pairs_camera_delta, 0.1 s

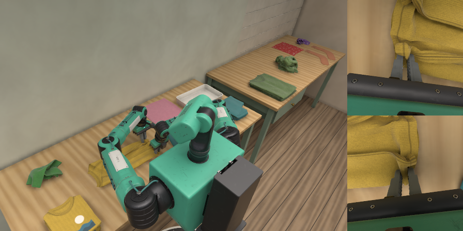R -101 217 1533, -19 68 70, 71 -40 58, 13. L -190 156 1600, 6 85 52, -71 40 -58, 9. Base. Camera 1946, 6 -78 -62

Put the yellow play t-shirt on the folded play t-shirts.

R: position x=-1 y=+3 z=+2 rotation rx=-0.2 ry=+0.1 rz=-0.2 grip=-1 | L: position x=-1 y=+2 z=+1 rotation rx=-0.1 ry=+0.0 rz=+0.0 grip=-1 | base forward=+0 left=+0 turn_left=+0.0
